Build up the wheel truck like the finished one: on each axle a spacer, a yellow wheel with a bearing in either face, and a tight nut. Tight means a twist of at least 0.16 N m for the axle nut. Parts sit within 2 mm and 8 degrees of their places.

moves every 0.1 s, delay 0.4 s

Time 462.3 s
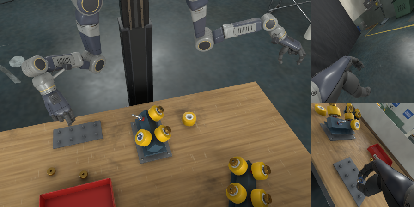C550 R413693397499600500563500423014t515531624i524560625m506560625r490542556l478541551e424683470 L666697485521597486407524526062t515492624i524415625m506415625r490460567l479461559e559680507

R539472504500496499500
R542475505500497499500
R543478506500496500500
R545481507500496500500
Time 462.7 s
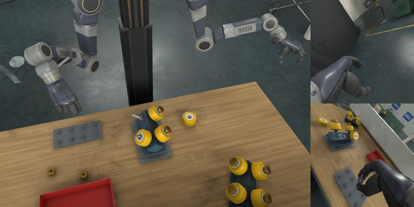C550 R424679398499600499566500425014t515531624i524560625m506560625r490542556l478541551e418682465 L666697485521597486407524526062t515492624i524415625m506415625r490460567l479461559e559680507

R547485507500496499500e494494479
R548489507500496499500
R548493507500496499500
R548495506500496499500
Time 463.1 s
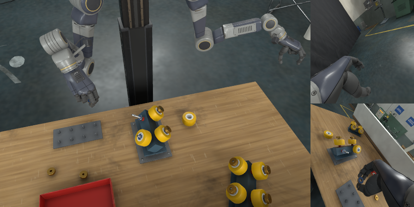C550 R443669400499600500571501429014t515531624i524560625m506560625r490542556l478541551e415680457 L666697485521597486407524526062t515492624i524415625m506415625r490460567l479461559e559680507

R548497505500496499500
R548500505500495499500
R548504505500495499500
R547507504499496499500
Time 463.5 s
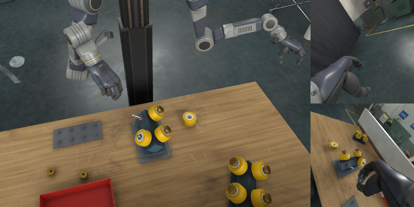C550 R465664403499600500575501434014t515531624i524560625m506560625r490542556l478541551e416676446 L666697485521597486407524526062t515492624i524415625m506415625r490460567l479461559e559680507

R546509505499496499500e515494484
R546510506500496499500
R546513506500496499500
R546517506500496499500
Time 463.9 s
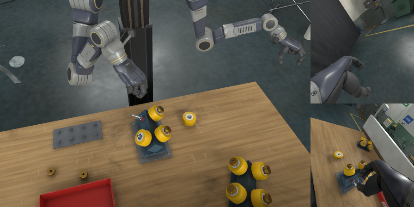C550 R487665405499600500579501439014t515531624i524560625m506560625r490542556l478541551e423673436 L666697485521597486407524526062t515492624i524415625m506415625r490460567l479461559e559680507

R543520504500497499500
R538522503499497499500
R533525503499497499500
R528526504
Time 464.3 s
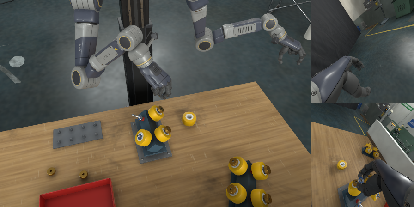C550 R508671407499600500583500444014t515531624i524560625m506560625r490542556l478541551e431671430 L666697485521597486407524526062t515492624i524415625m506415625r490460567l479461559e559680507

R522526503500499500500
R517526502500499500500
R512525502e500503505
R508523501
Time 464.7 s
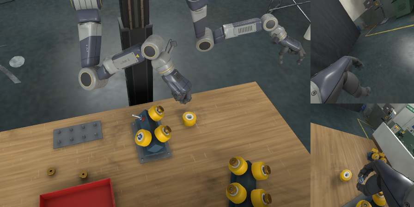C550 R526681408499600500585500448014t515531624i524560625m506560625r490542556l478541551e438671430 L666697485521597486407524526062t515492624i524415625m506415625r490460567l479461559e559680507

R504519500499500499500
R501516500
R500513499
R499511500
